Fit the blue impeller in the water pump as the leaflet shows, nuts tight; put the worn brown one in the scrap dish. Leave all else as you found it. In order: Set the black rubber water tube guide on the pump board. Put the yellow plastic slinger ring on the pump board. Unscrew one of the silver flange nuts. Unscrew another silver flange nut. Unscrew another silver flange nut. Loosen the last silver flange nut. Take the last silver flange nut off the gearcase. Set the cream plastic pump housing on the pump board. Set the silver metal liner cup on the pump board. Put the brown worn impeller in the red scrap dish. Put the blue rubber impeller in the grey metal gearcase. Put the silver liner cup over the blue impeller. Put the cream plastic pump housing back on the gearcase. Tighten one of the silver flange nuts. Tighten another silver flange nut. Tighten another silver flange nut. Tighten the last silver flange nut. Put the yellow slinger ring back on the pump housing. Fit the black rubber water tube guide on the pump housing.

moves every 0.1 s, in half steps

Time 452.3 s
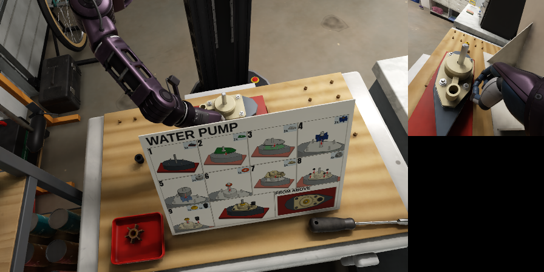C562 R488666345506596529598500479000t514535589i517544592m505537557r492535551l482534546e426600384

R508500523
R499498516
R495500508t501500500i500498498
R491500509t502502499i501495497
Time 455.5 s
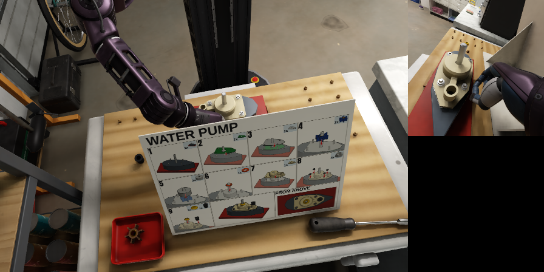C562 R489666344506596529598500479000t514535589i516543592m505538553r491536547l482535543e427600383

R505498534
R488498525i501495496
R481500514t501501500i501497498m500499501l500500501
R479502512t502503499i501495497m500499502r500499501l500499501
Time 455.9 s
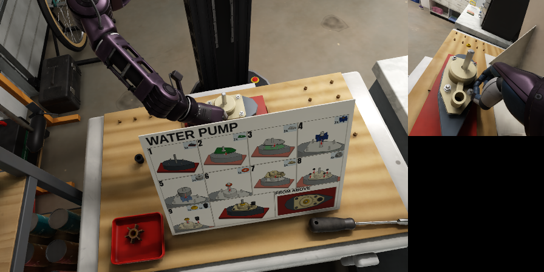C562 R489666347506596528598500479000t513537589i516544592m505538553r491536547l482535543e424599385

R475502512t502500500i501496498m500500501
R471502513t502499500m500500501r500499502l501499501
R466504503m500500502l501500502
R465502489t502499499i501491497m500500501l501500501e500498500
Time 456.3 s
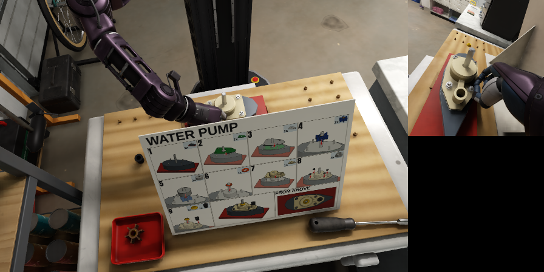C562 R487666347506596528598500479000t513538589i516547592m505537555r491535549l482534544e422600386

R480500482i501489495m500500499r500501499l500500499
R506500479i501493496r500501498l500501498
R521500484t500500499i500497499r500500499l500500499
R517500490i500498499m500500501r500499501l500500501
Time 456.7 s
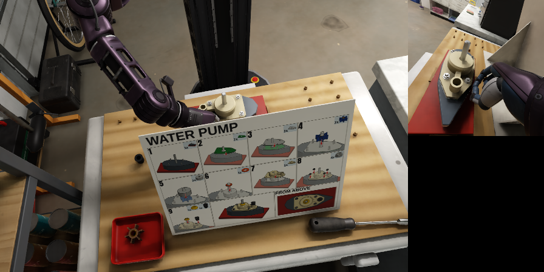C562 R485666344506596529598500479000t514535589i517543591m505537554r491536548l482535543e425600385

Rt500501500i500499499m500500502r500499502
Rl501499502
Rm500499502r500500501
Rr500500501
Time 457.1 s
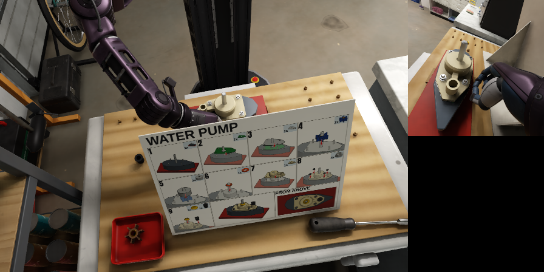C562 R485666343506596529598500479000t514535589i517544592m505537556r492535550l482534545e426600384

hold
R504498504
R517498509
R529498516
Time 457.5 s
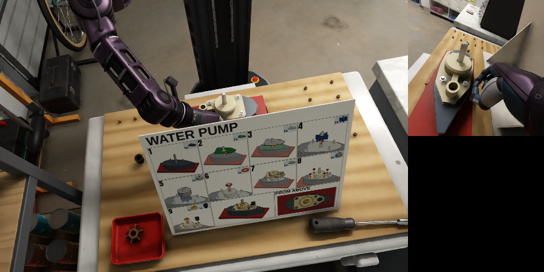C562 R487666344506596529598500479000t514535589i517544592m505536557r492535550l482534546e426600384

R526498524
R512498527
R498498520
R493500511
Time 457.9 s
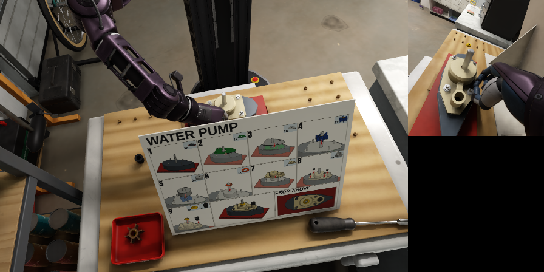C562 R489666347506596528598500479000t513536589i517544592m505536557r492535550l482534546e425599385

R491502509t502502499i501495497
R489502507t502502499m500501498r500501498l500501499
R485502507m500500498
R480502506t502499500i500496498m500500498l500500498
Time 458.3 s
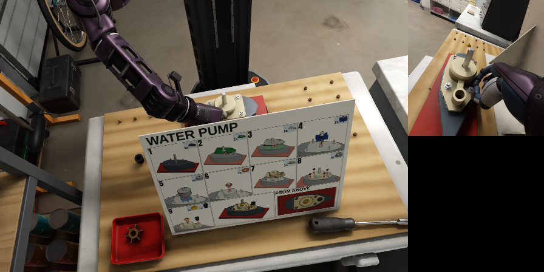C562 R488666347506596528598500479000t513537588i518545592m505537555r492536549l482534545e424599385

R476500506t502500500i500494497m500500499l500500499
R478500506t502502499i499491495m500501499r500500499
R482502506m500501499l500501499
R486504505m500501498r500500499
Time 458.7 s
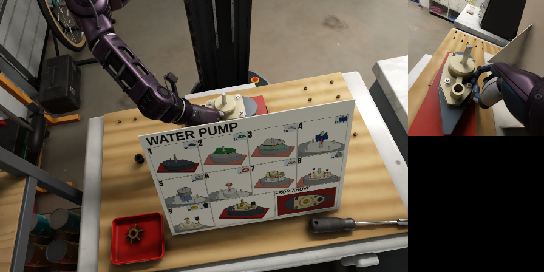C562 R486666346506596528598500478000t515538588i524549594m505538554r492536548l482535543e423599386

R490502499t500501500i494487493
R497502488r500501499
R513502485t500501500i494487493e526498480
R535500491i497493495
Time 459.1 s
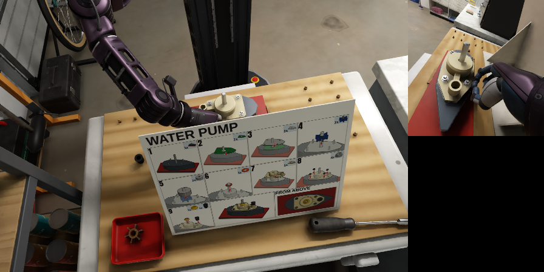C562 R486666344506596529598500479000t513535590i519542592m505538553r492536547l482535543e425600384

R537498511
R519498530t502501499i499499498m500500501r500499500
R497498532i499499499m500499502r500499502l500499501
R484500519m500499503l500499502
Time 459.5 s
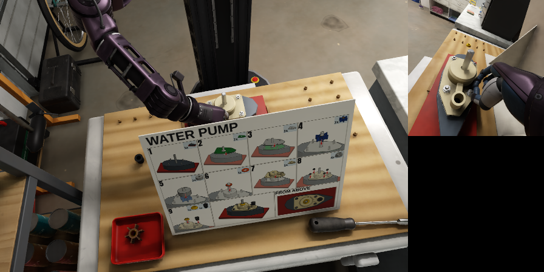C562 R490666347506596528598500479000t512536589i517543591m505537554r492536548l482535543e425599384

R481500512t502502499i500497498m500499503r500499503
R479502510t503503499i501495497m500500501r500500501
R473502510m500500499r500500499l501501499
R469502509i500494497m500500498
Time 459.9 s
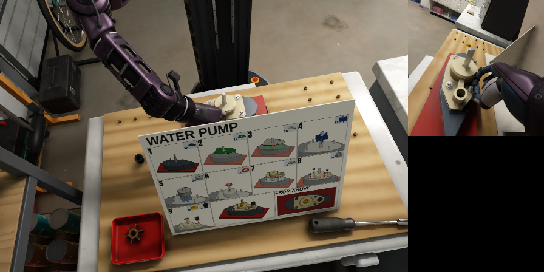C562 R487665347506596528598500479000t513538588i521547593m505537555r492535549l482534544e423599386

R472502496i498491496r500501498
R477506484m500501498l500500499
R488508477r499501499
R506502479i502492495
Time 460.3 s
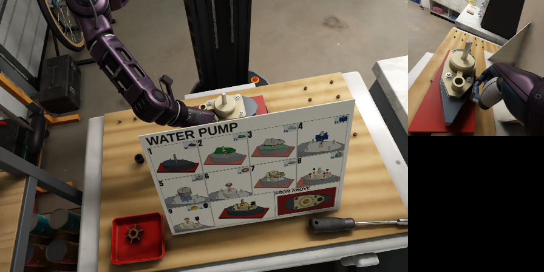C562 R483666345506596529598500479000t515536589i516544593m505538553r492536548l482535543e423600386

R517498488t501504499i502493495
R514498497r500500499
hold
Rt500502499i497496497
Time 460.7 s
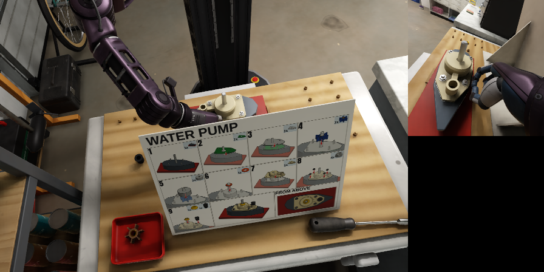C562 R486666343506596529598500479000t515535590i520542592m505538553r491536547l482535543e425600384

Rt500502499i497497498m500499502r500499501l500500501
Rt500501499i497498498m500499503r500499502l500499502
Rm500499503r500499503
R516490499500502500500t500499500i500499498m500500502
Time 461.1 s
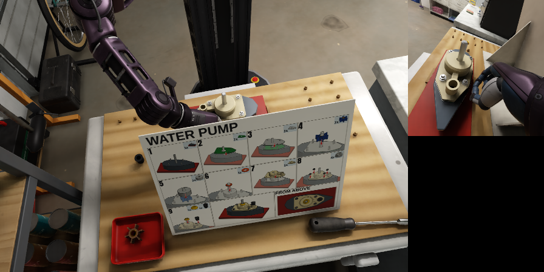C562 R486666343506596529598500479000t514535589i516543592m505537556r491535549l482534545e425600384

R543476492500508500500t499491502i499509500m500500504r500499503l500500502e519482486
R574472492500512500500t499483502i498519500m500500505r500499504l500500503
R596484494498516500500t499481501i497521500m500500505r500500503
R607498503500516500500t499486500m500500504r500501503
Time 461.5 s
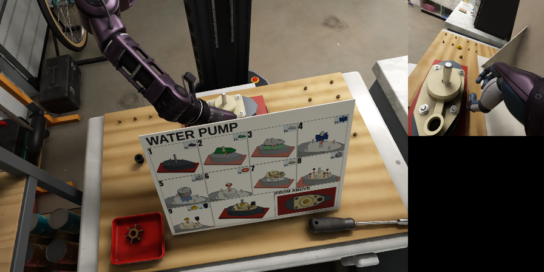C562 R500663342508596528596500471018t513518591i514562592m505537561r492534553l481534547e431597380

R609504511500518500500t500493499i499506499r500500502l500500501e558484473
R610504519500518500500l500500501
R609506525498520500500
R607506529498518500500r500499501l501499502
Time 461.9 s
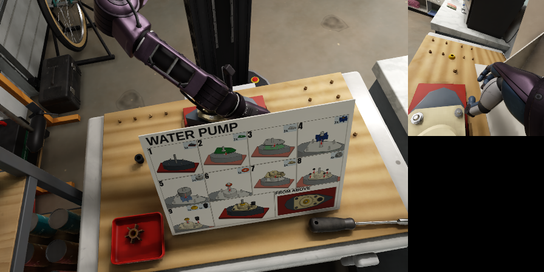C562 R521664345511596527591501459024t514514590i514565591m505537562r492534555l481534548e443594375

R607506531498518498500
R603508531498518498500l501500501e583472483
R603514535500518500500e595476486
R589516536500516500500e596474492
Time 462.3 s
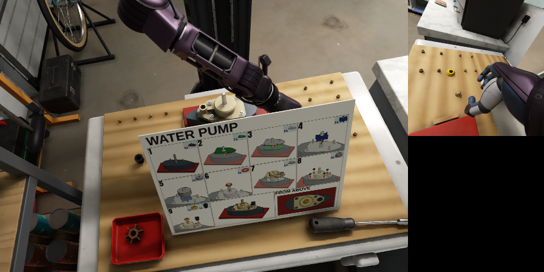C562 R541666350514596525586501449024t514514590i514565591m505537562r492533556l482533550e460589371

R565516533500512500500e582470499
R544512526498510498500l500499500e577462505
R536512523500508500500e577464509
R537514529502504500500e540500503
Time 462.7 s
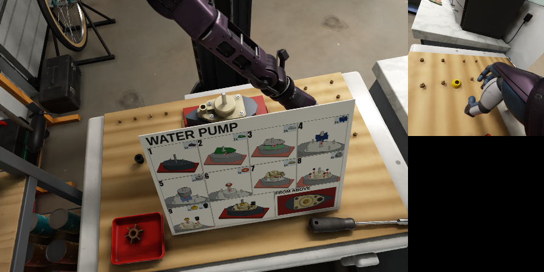C562 R550669355516596524583500445024t514514590i514565591m505537562r492533556l482533550e476583371

R543516528502506502500e501552492
R551520530500512500500e485586487
R546516524498512498500e495572492
R529510516
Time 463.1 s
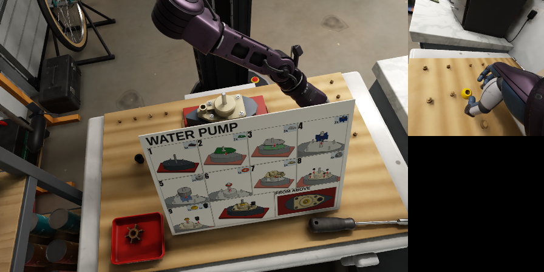C562 R559673360517596524580500440024t514514590i514565591m505537562r492533556l482532550e476594370

hold
R502498502
hold
hold
